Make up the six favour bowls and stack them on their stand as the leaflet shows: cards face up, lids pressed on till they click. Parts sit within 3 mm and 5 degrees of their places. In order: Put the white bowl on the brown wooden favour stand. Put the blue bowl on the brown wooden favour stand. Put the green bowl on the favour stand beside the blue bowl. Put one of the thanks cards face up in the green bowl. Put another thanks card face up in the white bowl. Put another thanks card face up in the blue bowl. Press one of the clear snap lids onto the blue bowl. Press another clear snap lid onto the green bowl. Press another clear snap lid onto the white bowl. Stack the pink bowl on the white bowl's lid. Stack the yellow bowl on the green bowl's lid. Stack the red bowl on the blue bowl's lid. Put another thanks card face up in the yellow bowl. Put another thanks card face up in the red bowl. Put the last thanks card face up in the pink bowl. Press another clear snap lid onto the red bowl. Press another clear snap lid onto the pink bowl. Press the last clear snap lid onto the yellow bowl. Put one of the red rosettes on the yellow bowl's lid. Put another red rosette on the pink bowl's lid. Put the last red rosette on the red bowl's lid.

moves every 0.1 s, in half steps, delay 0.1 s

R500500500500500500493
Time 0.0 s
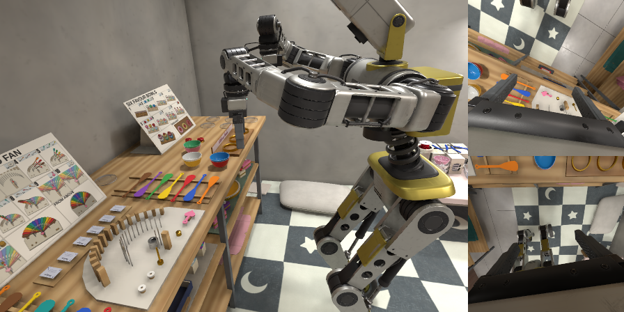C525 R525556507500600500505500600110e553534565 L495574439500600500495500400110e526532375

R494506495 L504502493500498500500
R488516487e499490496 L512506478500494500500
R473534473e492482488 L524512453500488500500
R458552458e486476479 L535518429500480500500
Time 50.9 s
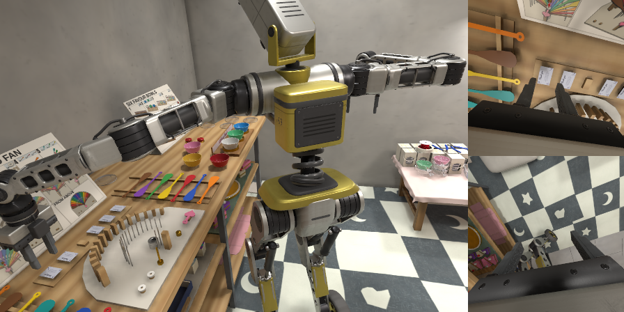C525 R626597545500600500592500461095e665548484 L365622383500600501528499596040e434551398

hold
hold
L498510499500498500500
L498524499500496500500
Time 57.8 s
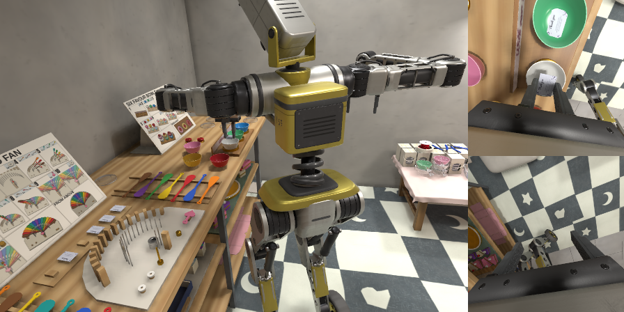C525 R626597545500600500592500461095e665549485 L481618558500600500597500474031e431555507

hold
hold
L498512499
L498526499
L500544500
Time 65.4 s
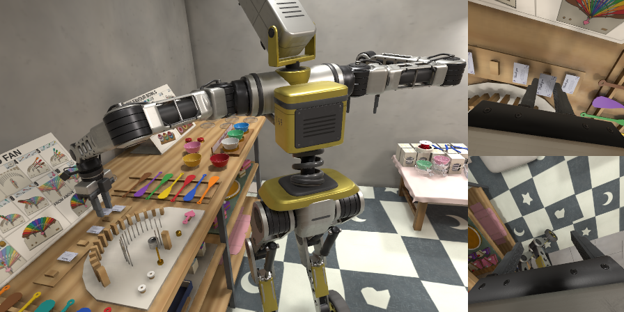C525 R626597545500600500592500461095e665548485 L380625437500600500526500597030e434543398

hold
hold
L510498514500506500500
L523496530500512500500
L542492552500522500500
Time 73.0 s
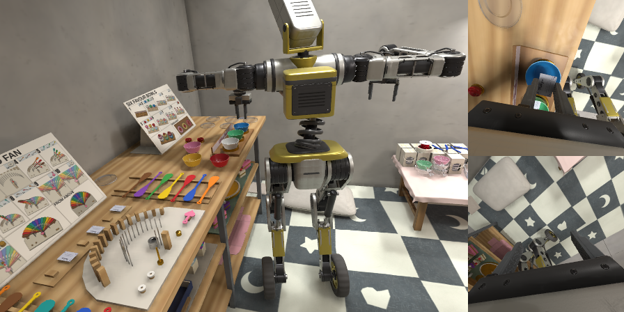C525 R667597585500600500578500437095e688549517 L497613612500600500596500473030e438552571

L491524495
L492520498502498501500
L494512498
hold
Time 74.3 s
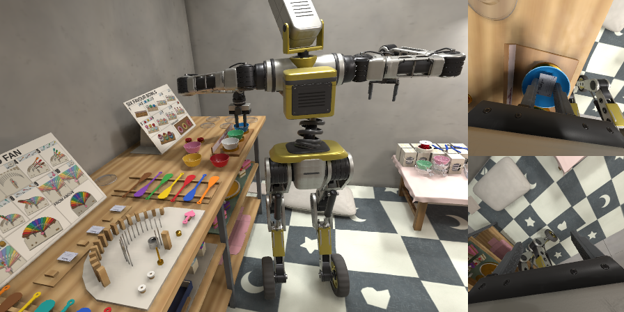C525 R667597585500600500578500437095e688549517 L495628611500600500597500474030e438556570

L500514500
L500504500500500500515
L500500500
hold
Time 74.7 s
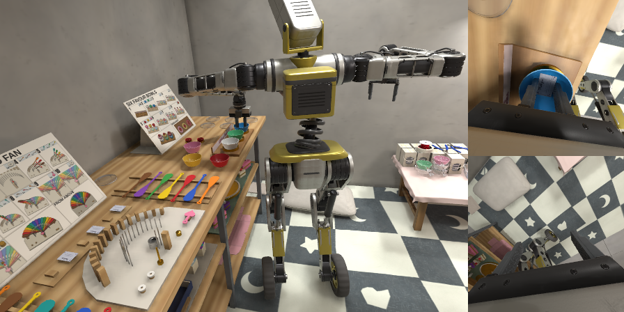C525 R667597585500600500578500437095e688549517 L495630611500600500597500474037e439557570

L500500500500500500493
hold
hold
L500500500500500500503
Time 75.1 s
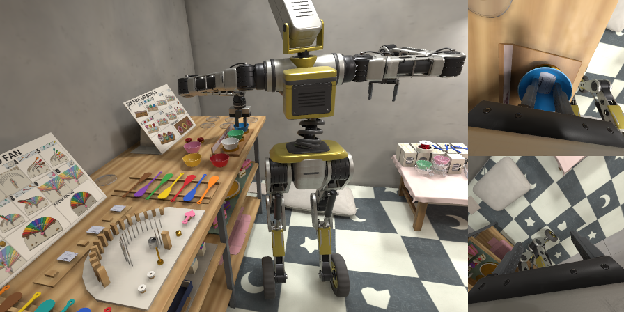C525 R667597585500600500578500437095e688549517 L495630611500600500597500474030e439557570

hold
hold
hold
L500486500
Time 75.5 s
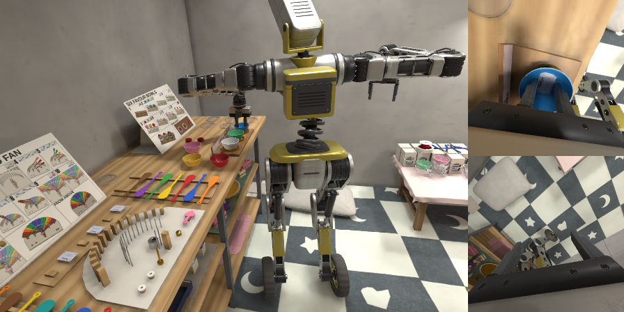C525 R667597585500600500578500437095e688549517 L495630611500600500597500474033e439557570

L499468502
L502446507
L505436516
L511452545498502499500
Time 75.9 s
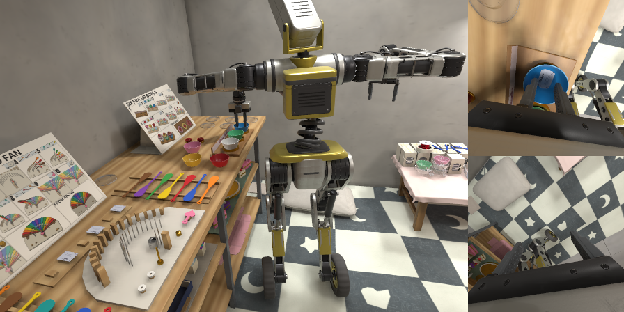C525 R667597585500600500578500437095e688549517 L496620613500600500597500474033e438554570

L519480573498502499535e530496556
L523500593500502500500e541500568
L525506600
L526510603500504500500
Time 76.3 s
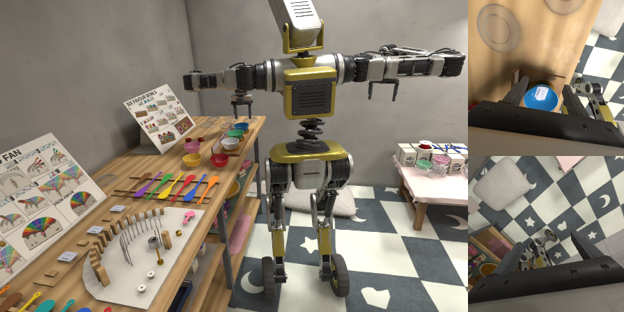C525 R667597585500600500578500437095e688549517 L500618631500600500596500473068e447554583

L525512605
L525512605
L523512604502502501500
L525512600502504501500
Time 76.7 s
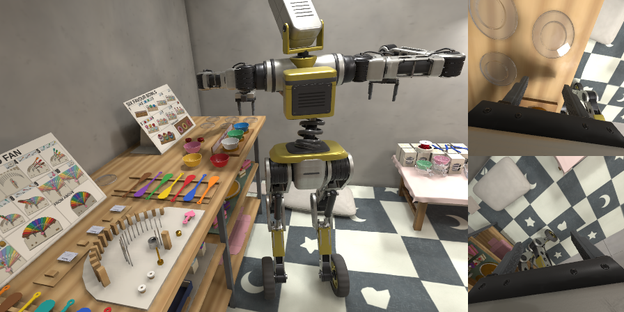C525 R667597585500600500578500437095e688549517 L506620653500600499596499471068e461557597

L523512593
L517508573503502499500
L510506547
L503504522
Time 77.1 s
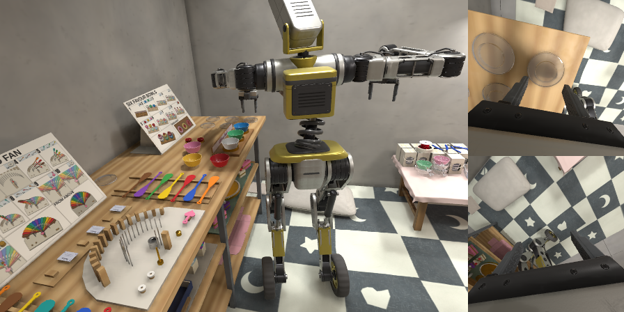C525 R667597585500600500578500437095e688549517 L510622668501600499595499469068e476558605

L501502509
L499500502
hold
hold
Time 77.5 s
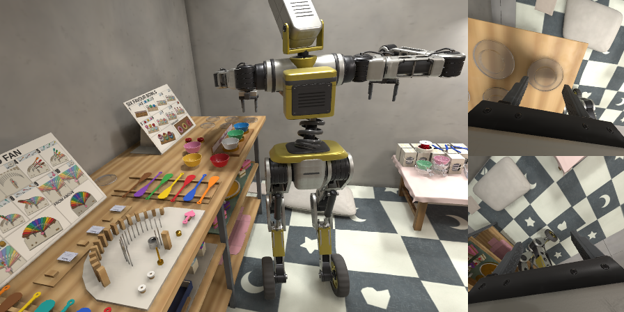C525 R667597585500600500578500437095e688549517 L510622669501600500595499469068e477558605

L499510497501500503500
L497522495
L497540495
L498548499
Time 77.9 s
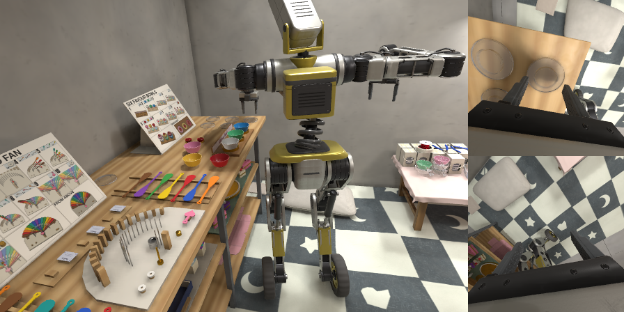C525 R667597585500600500578500437095e688549517 L510626668500600500595500469068e477560605

L500544500
L502528501
hold
L500504500
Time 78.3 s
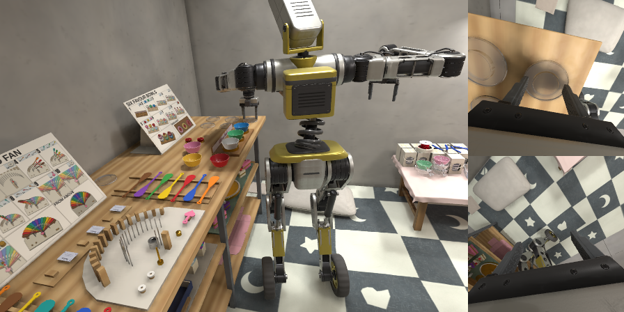C525 R667597585500600500578500437095e688549517 L510633668500600500595500469068e478563605

hold
L500500500500500500493
hold
hold
L500500500
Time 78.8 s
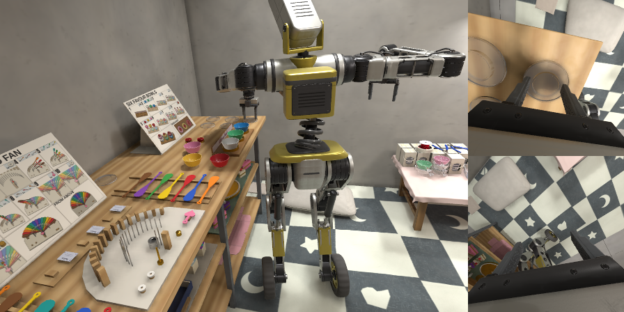C525 R667597585500600500578500437095e688549517 L510633668500600500595500469061e478563605

L500500500500500500484
hold
hold
hold
L500492500
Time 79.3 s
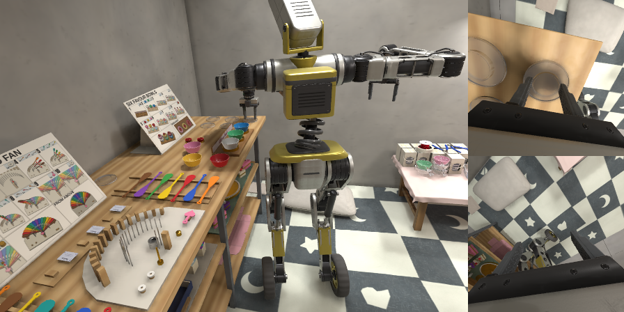C525 R667597585500600500578500437095e688549517 L510633668500600500595500469054e478563605

L500478500
L500466500
L500464500
L500474500
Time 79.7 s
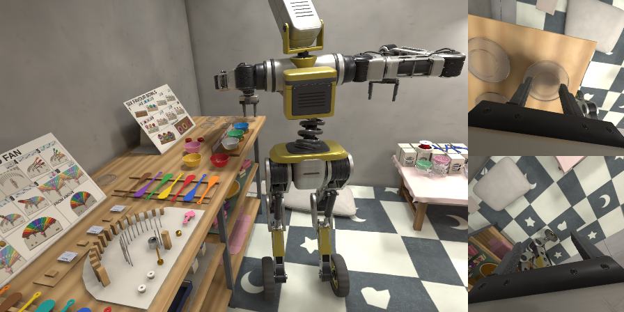C525 R667597585500600500578500437095e688549517 L510627668500600500595500469054e477560605

L500486500
hold
hold
hold
L496496486
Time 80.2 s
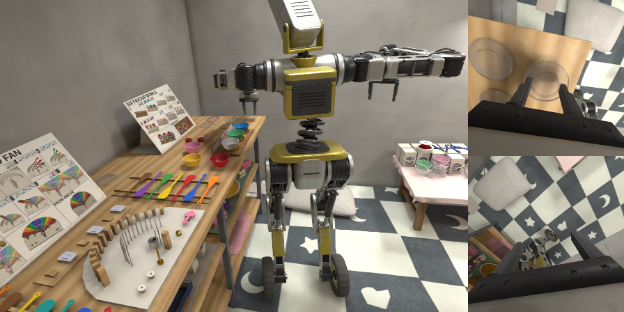C525 R667597585500600500578500437095e688549517 L510626668500600500595500469054e477560605

L493492470
L486484445
L481478422
L477472409
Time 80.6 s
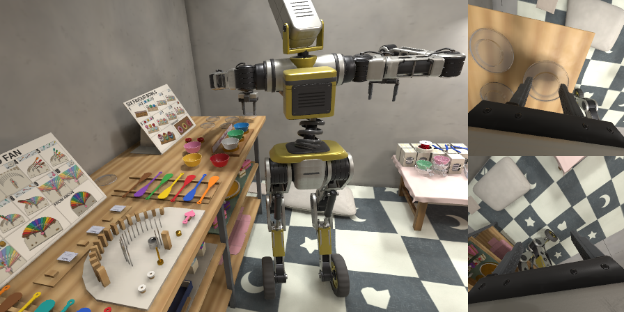C525 R667597585500600500578500437095e688549517 L508623660499600501595501469054e465558599

L478470405e427478447
L479472403
L477476402
L475484400
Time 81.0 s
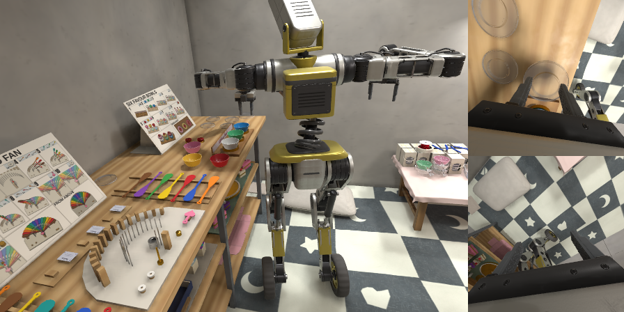C525 R667597585500600500578500437095e688549517 L503617640500600501595501469054e450554587

L475492400
L477498402
L479500409
L483500429
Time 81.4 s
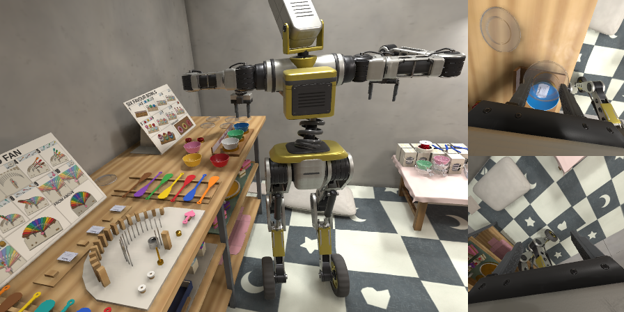C525 R667597585500600500578500437095e688549517 L497616619500600501595501469054e440553573

L489500455
L496502480
hold
L498500499
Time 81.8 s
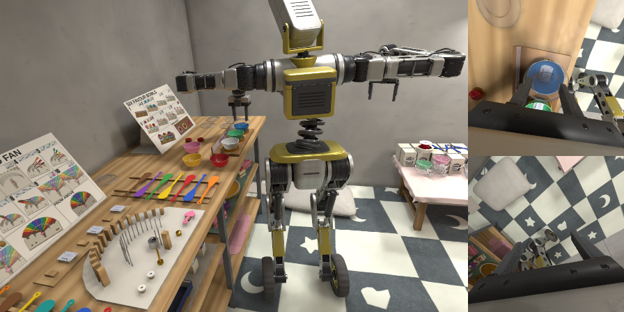C525 R667597585500600500578500437095e688549517 L495616611500600500595500469054e437553569

hold
L500500500
hold
hold
hold
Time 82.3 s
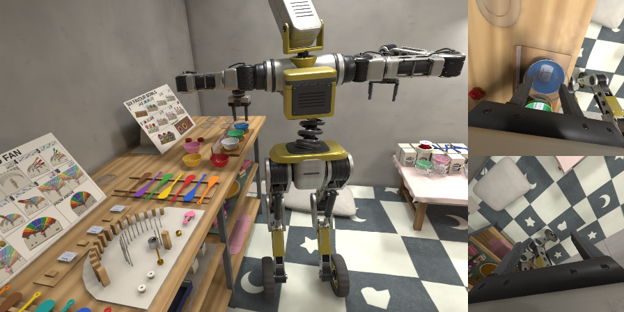C525 R667597585500600500578500437095e688549517 L495616611500600500595500469054e437553569

L501510503
L501522503
L499526502
L500524500501500498500
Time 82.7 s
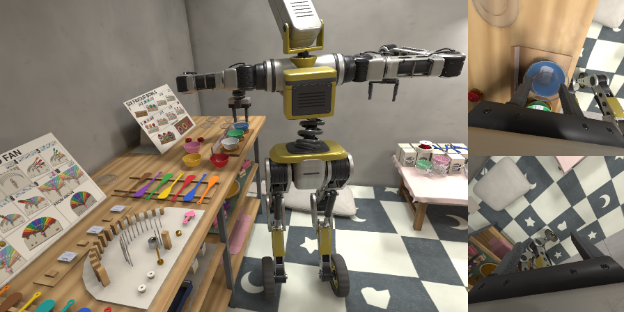C525 R667597585500600500578500437095e688549517 L495619612500600500595500469054e438554570

L500520500
L500516500
L499518502
L499522502
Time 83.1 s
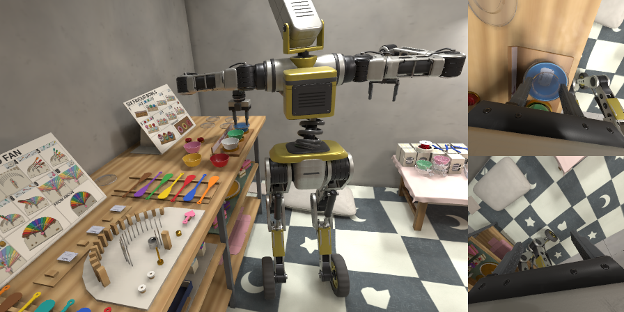C525 R667597585500600500578500437095e688549517 L495621612500600500595500469054e438555570

hold
hold
L498512499
L498504499
L498496499
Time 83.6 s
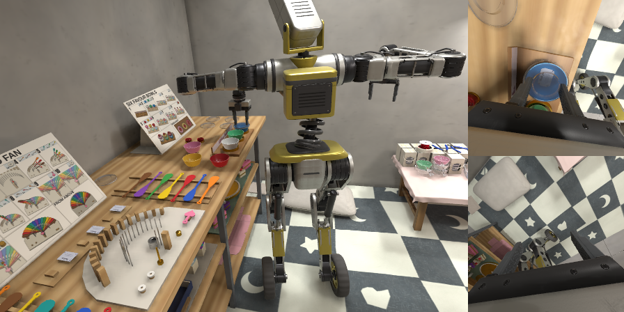C525 R667597585500600500578500437095e688549517 L495621612500600500595500469054e438555569

L500492500
L500490500
hold
hold
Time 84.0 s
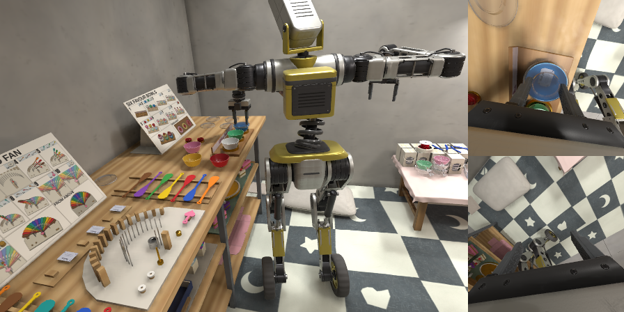C525 R667597585500600500578500437095e688549517 L495620612500600500595500469054e438554569

hold
L500502500500494500500e501494503
L501504498499488502500
L501506498499486502500
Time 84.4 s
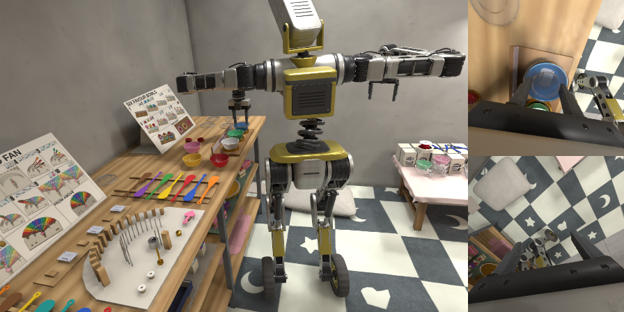C525 R667597585500600500578500437095e688549517 L495620612500600500596500474054e438554570

L499508497500490500500
hold
L500502500500498500514
L500500500500498500509
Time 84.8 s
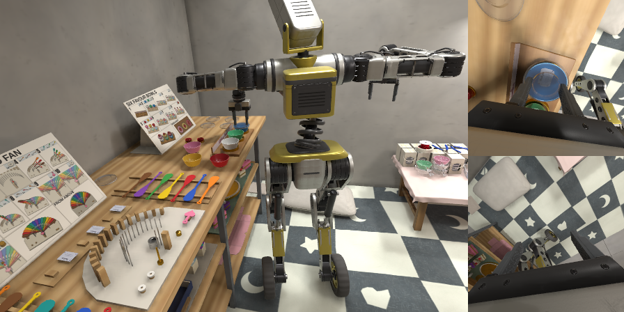C525 R667597585500600500578500437095e688549517 L495621611500600500598500478059e438554570

L500500500500500500500
hold
hold
hold
L499486502
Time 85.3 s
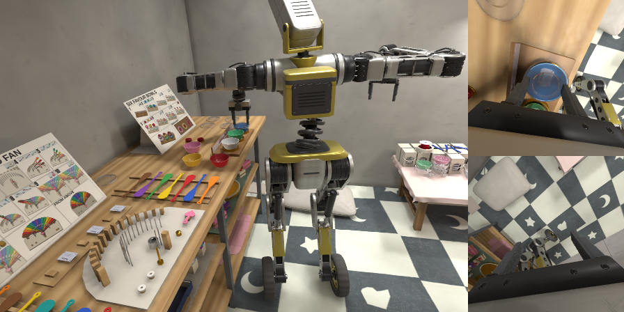C525 R667597585500600500578500437095e688549517 L495621611500600500598500478063e438554569

L496470507
L485466529500502500500
L470472554500504500506
L459490575500504500500
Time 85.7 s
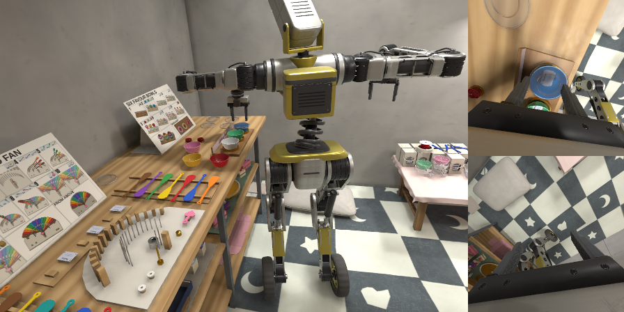C525 R667597585500600500578500437095e688549517 L492615617500600500597500477069e438552570

L451506587500506500500
L449518593500506500500
L449522595500506500500
L449526593502506501500e528502545
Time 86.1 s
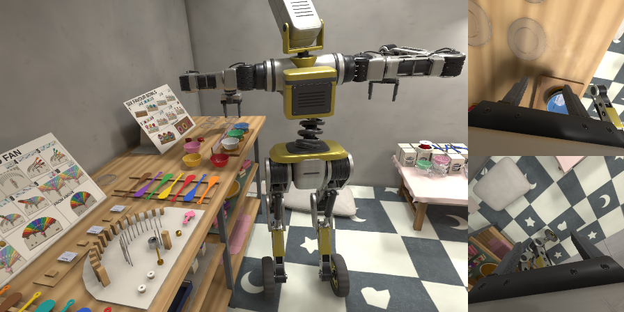C525 R667597585500600500578500437095e688549517 L482618636500600499596499473069e442554577

L454526586502506501500e532504546
L464518566501504503500
L478514541502504501500
L489508520502502501500
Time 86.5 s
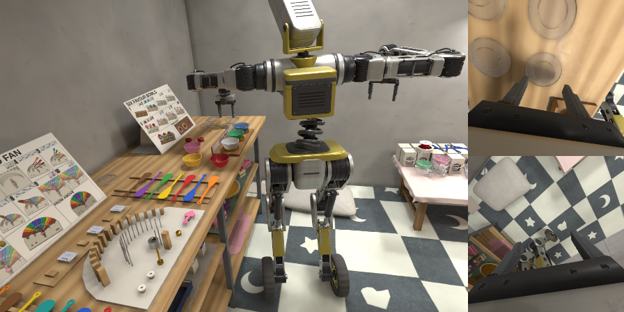C525 R667597585500600500578500437095e688549517 L474622651500600499595500469069e448555585

hold
hold
L500500500
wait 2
L498510499
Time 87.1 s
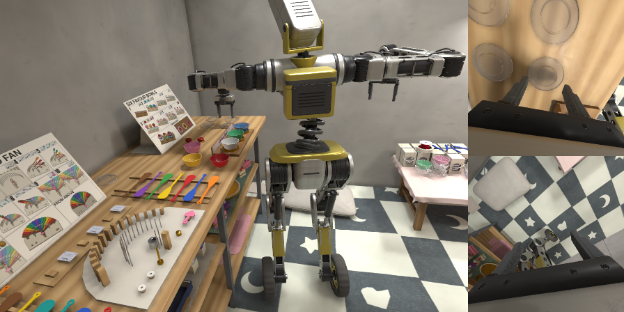C525 R667597585500600500578500437095e688549517 L474622651500600500595500469069e448555585

L499524497
L499540497
L500548500
L500542500
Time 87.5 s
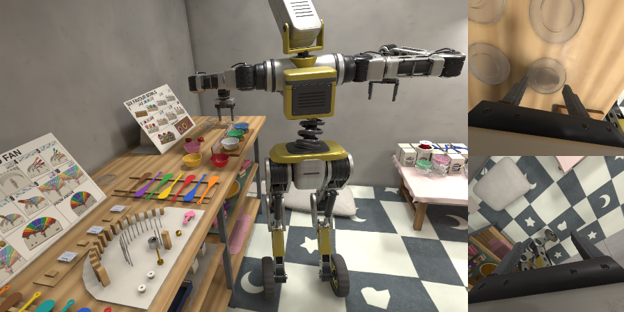C525 R667597585500600500578500437095e688549517 L474629651500600500595500469069e449558585

L500528500
L500512500
hold
hold
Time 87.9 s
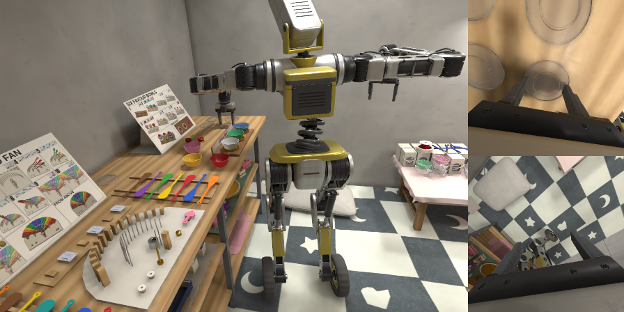C525 R667597585500600500578500437095e688549517 L474633651500600500595500469069e449559586

L500500500500500500492
hold
hold
hold
L500500500500500500485
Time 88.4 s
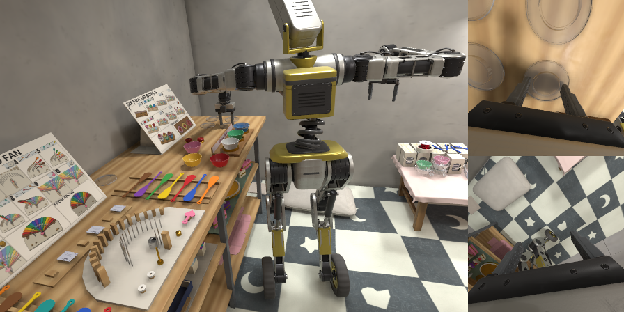C525 R667597585500600500578500437095e688549517 L474633651500600500595500469061e449559586

hold
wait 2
L500498500
L500486500500500500490
L500472500
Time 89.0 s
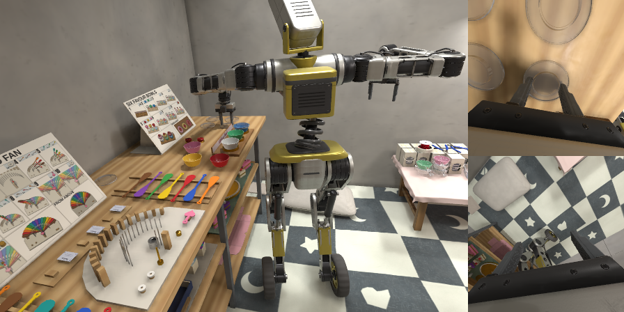C525 R667597585500600500578500437095e688549517 L474633651500600500595500469053e449559586

L500464500
L502466501
L500478500
hold
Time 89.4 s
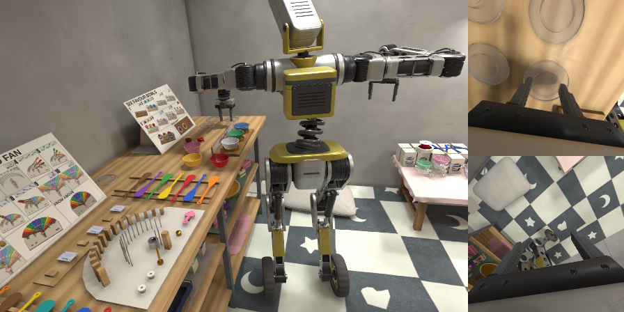C525 R667597585500600500578500437095e688549517 L474626651500600500595500469053e448557585

hold
hold
L515496499
L535492496
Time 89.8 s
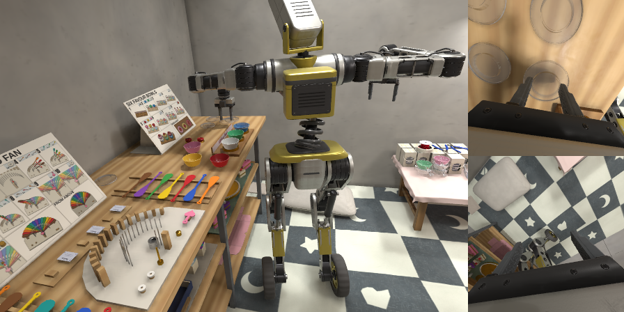C525 R667597585500600500578500437095e688549517 L475625651500600500595500469053e448557585

L563482495
L584476493
L598472489
L602470489
